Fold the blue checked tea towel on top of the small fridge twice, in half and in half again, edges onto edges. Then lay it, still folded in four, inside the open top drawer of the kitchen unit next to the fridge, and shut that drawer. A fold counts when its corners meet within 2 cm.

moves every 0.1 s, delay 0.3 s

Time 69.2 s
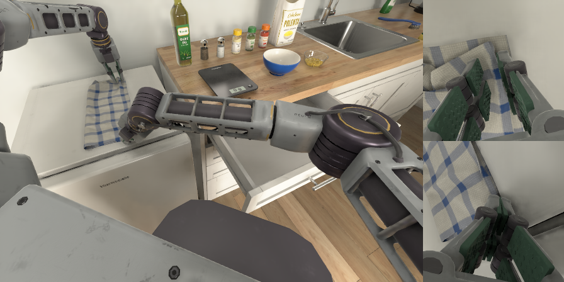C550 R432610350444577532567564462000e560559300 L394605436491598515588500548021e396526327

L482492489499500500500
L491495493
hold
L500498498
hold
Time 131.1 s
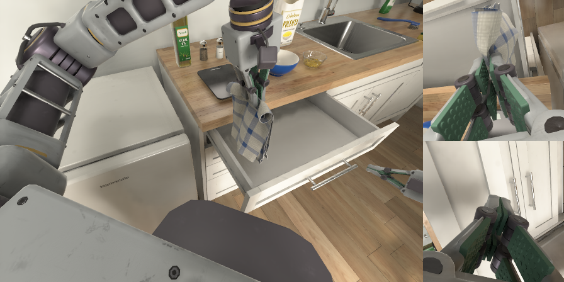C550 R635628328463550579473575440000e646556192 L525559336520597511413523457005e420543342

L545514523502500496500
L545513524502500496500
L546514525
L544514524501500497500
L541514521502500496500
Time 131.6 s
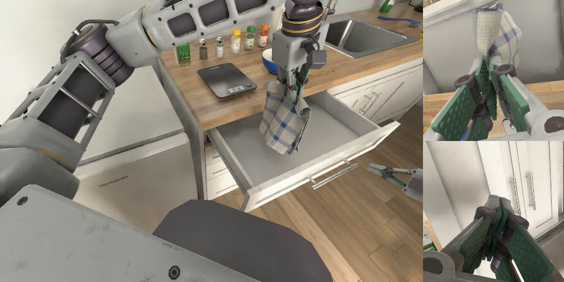C550 R635626328463550579473575440000e646556191 L551565347524596511413527459005e440543345

L535513519
L529511517
L526511515
L526512515
L525511514
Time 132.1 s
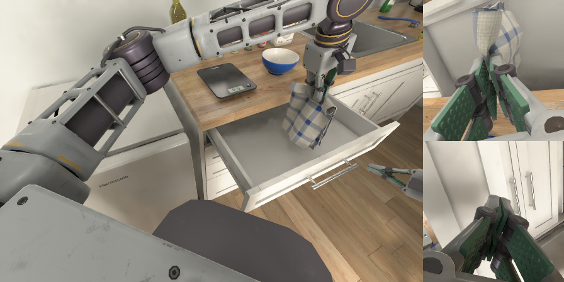C550 R634627328463550579473575440000e646556191 L574573358527596513413530460005e460545342

L523511514
L520510513
L517509511
L510505507
L502501504
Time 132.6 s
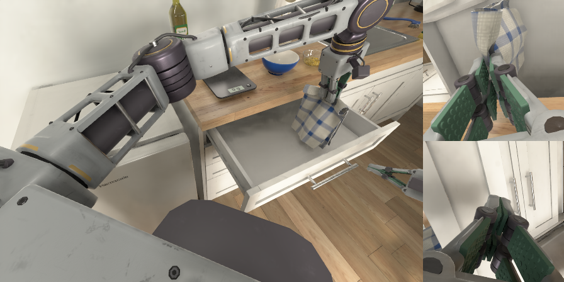C550 R634627328463550579473575440000e646556191 L588580365527595513413530460005e475546337

hold
hold
hold
hold
hold
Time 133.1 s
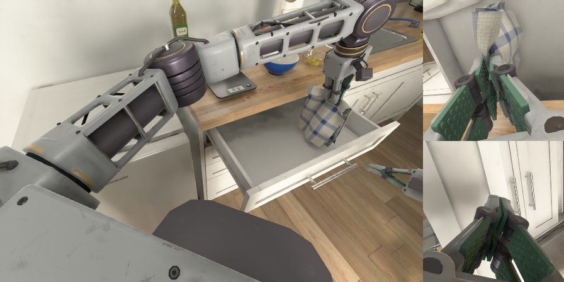C550 R634627328463550579473575440000e646556191 L593582368528595513414531460005e481547335

L498498500
hold
hold
hold
hold
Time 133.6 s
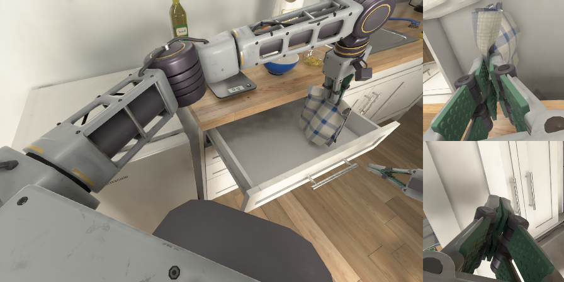C550 R634627328463550579473575440000e646556191 L593582368528595513414531460005e481547335

hold
hold
hold
hold
hold
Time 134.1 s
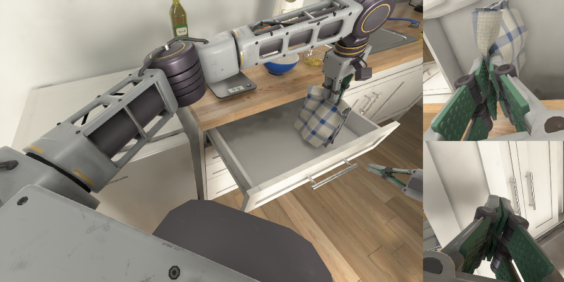C550 R634627328463550579473575440000e646556191 L593582368528595513414531460005e481547335

hold
hold
hold
hold
hold
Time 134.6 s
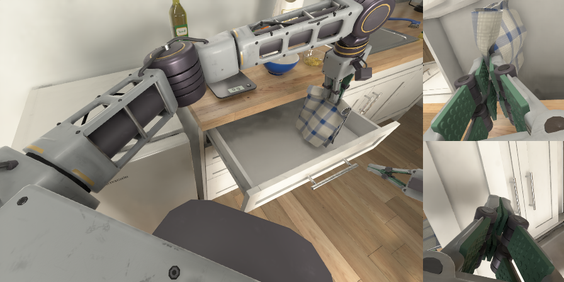C550 R634627328463550579473575440000e646556191 L593582368528595513414531460005e481547335

hold
hold
hold
hold
hold
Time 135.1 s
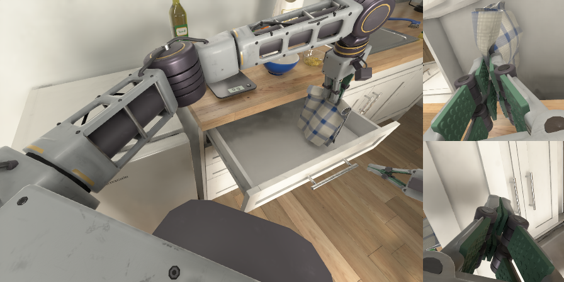C550 R634627328463550579473575440000e646556191 L593582368528595513414531460005e481547335

hold
L492506497
L485513495
L481516494
L480517493
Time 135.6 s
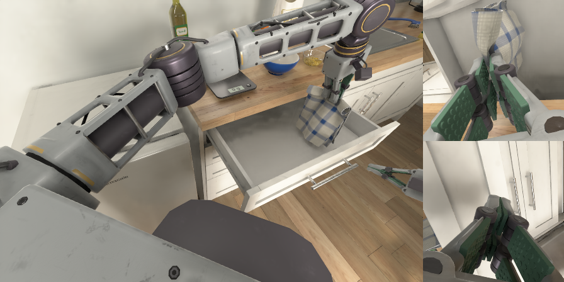C550 R634627328463550579473575440000e646556191 L592582368528595513414531460005e481547335

L481517492499500500500
L481516492498500502500
L479516491
L478517491499500503500
L477518491499500503500
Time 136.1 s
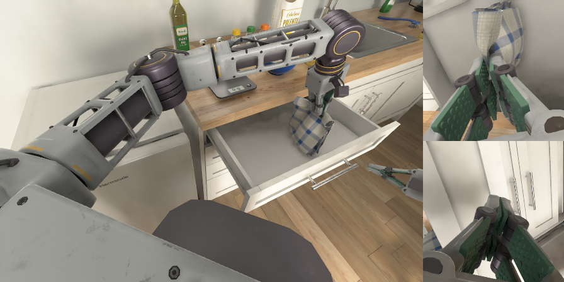C550 R634627328463550579473575440000e646556191 L583592365528595513414531459005e469554340

L477519490498501503500
L478518491498501503500
L479517491498500503500e486505502
L479518490499500503500
L478518489499500503500
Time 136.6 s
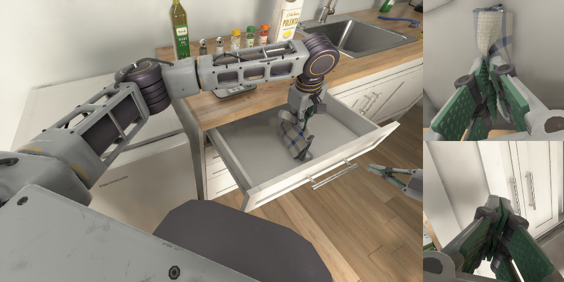C550 R634627328463550579473575440000e646556191 L571603360523597511412525459005e459560342

L478519489498500503500
L479520489498500503500
L479520489498500503500
L480519490498501503500
L482517491499501503500
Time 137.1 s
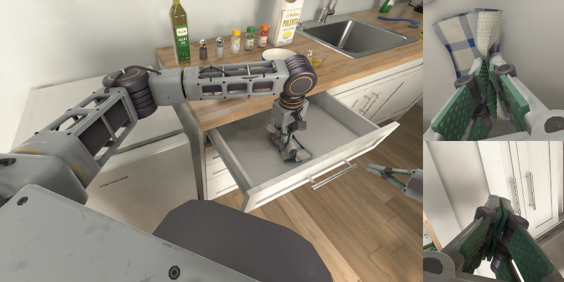C550 R635627328463550579473575440000e646556191 L561613355518598509411520458005e450564343

L485515493499500503500
L488513494499500503500
L489511495498500503500
L490510495498500503500
L491510495499500503500
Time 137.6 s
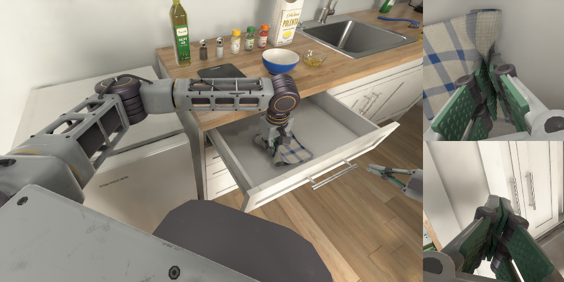C550 R635627328463550579473575440000e646556191 L551624350513599506410515458005e443569343

L491510495499500503500
L492510495499500502500
L495505497
L497502499
hold
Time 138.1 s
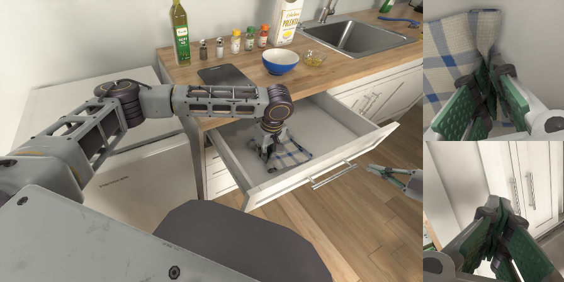C550 R635627328463550579473575440000e646556191 L546631348507600503410508457005e441572343

hold
L496502499500500501528
L493502498
L492501497
L492501497
hold
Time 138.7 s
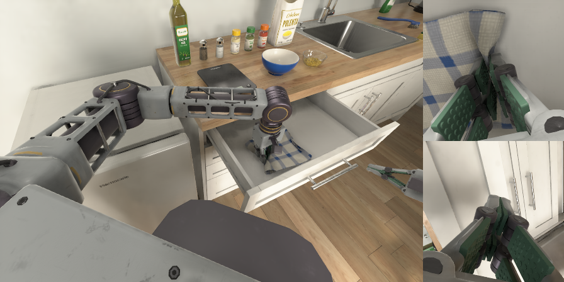C550 R635627328463550579473575440000e646556192 L545632347507600503410508458005e440572343

L497501499
hold
hold
hold
hold
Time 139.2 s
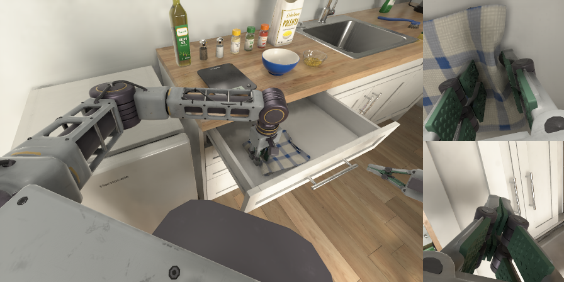C550 R635627328463550579473575440000e646556191 L543632346506600503410507457033e438572342

hold
L499489500
L500478500500500499500e501489502
L501474501
L503475502
L511475505499500501500
L519473510498500503500
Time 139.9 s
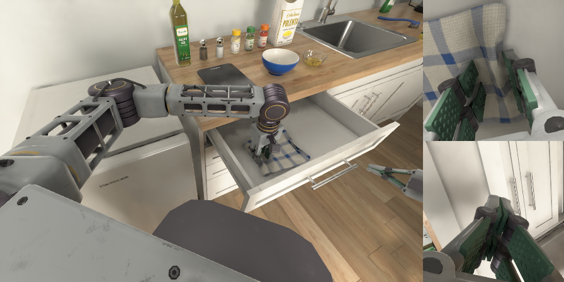C550 R635627328463550579473575440000e646556191 L543628346507600503410508457033e438570343

L525474512498500504500
L526476512499500503500
L521480509499500503500
L516485507
L508492504
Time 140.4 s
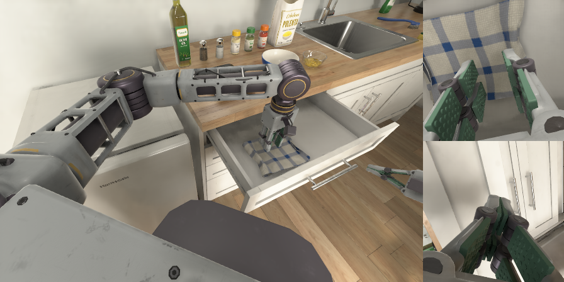C550 R635628328463550579473575440000e646556192 L551615350503600501410503457033e448564344

hold
hold
L498499499500500500500
L498500497500500500537
L496508488
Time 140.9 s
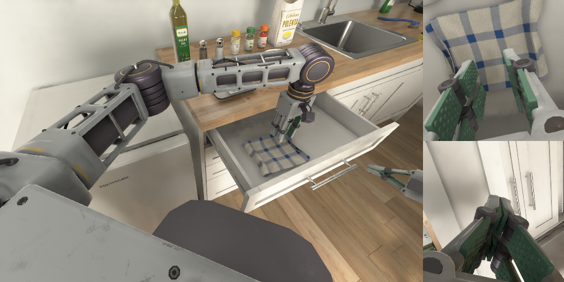C550 R634628328463550579473575440000e646556192 L558609354500600499410500457033e458561342

L494518479
L492526472e495511500
L491530469500500501500e495513499
L492527474
L495522481
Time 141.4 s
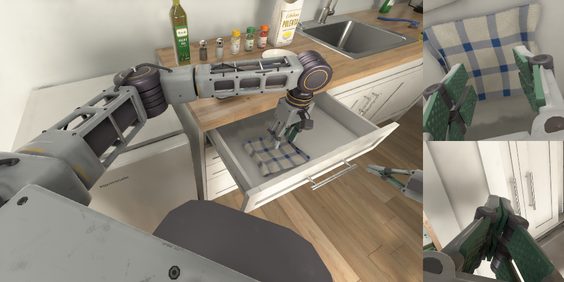C550 R634628328463550579473575440000e646556192 L557613349500600500410500457067e456563343

L496521488500500500500
L498518495
L499514498
L499510499
L499508499
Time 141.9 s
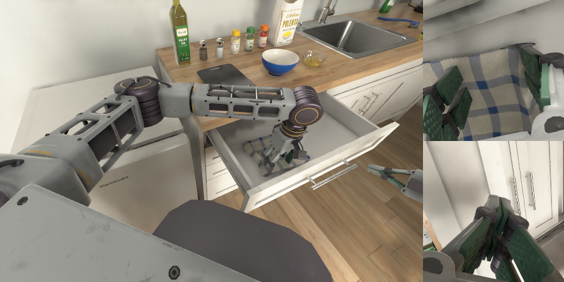C550 R635627328463550579473575440000e646556192 L554628337499600500410500457070e454570342

L500506499
L500504500
hold
hold
L499502500500500500510
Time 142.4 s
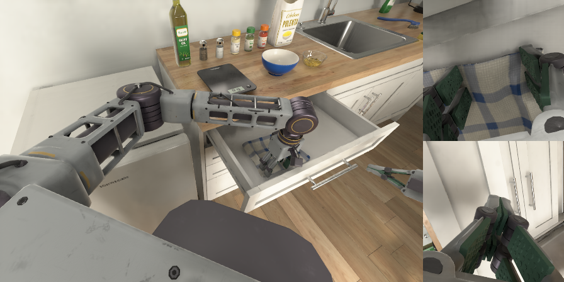C550 R635627328463550579473575440000e646556192 L555634337499600500410499457071e454573341

hold
hold
hold
L498501499
hold
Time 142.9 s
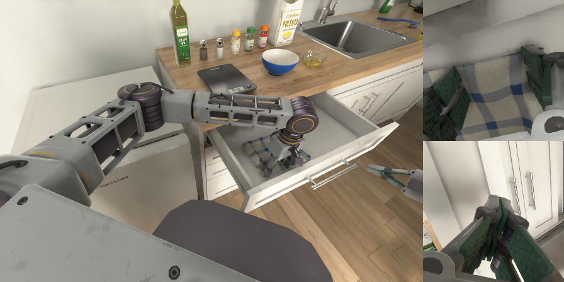C550 R635627328463550579473575440000e646556192 L555634337499600500409499458080e455573341

L498502499
hold
hold
L499502499500500500510
hold
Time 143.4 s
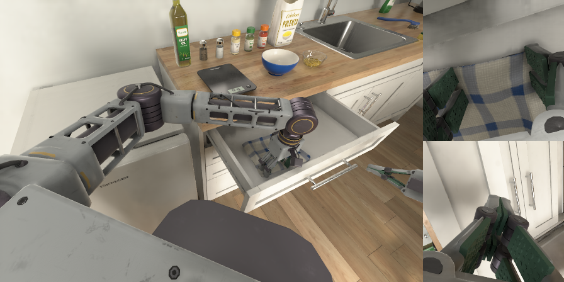C550 R635627328463550579473575440000e646556192 L555634337499600500409499458081e454573341

hold
L498501500
L498501500
L498502499
hold
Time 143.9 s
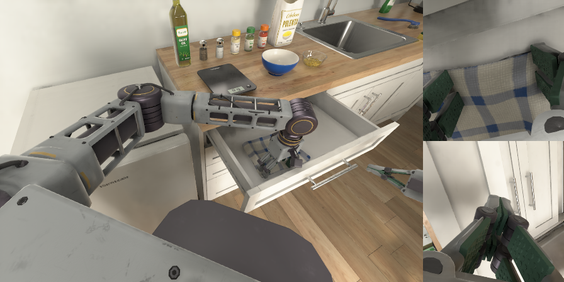C550 R635627328463550579473575440000e646556192 L555635337499600500409499458092e454573341

hold
L499490500
L500481501500500499500
L506479506
L514483512
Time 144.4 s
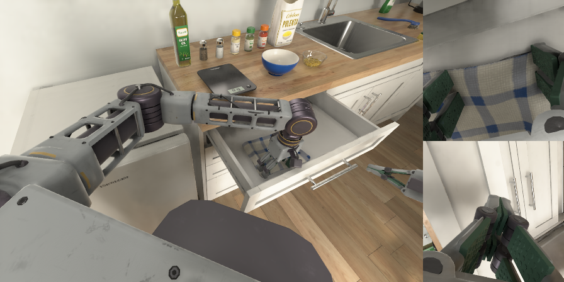C550 R635627328463550579473575440000e646556192 L555635337499600500409500457092e454573341

L525490521
L532496528
L533498530
L531498528
L524498521
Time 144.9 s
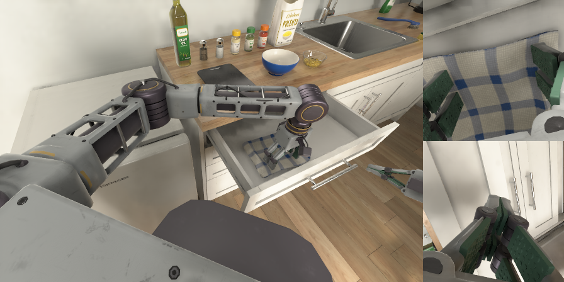C550 R635627328463550579473575440000e646556192 L561627342500600500409500457092e460570341

L517498514
L508498508
L502498502
hold
hold
